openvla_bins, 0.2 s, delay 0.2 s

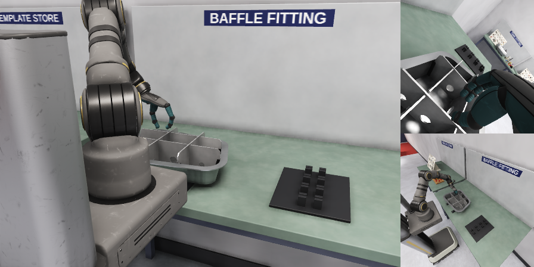R -122 -27 1078, 10 96 28, 93 1 -37, 27, tips 13 20 104, 20 59 105, 6 59 105. Base. Camera 483, 0 -94 -34

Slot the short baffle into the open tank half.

141 119 115 130 127 131 127 128 126 128 128 130 128 128 130 128 128 128 128
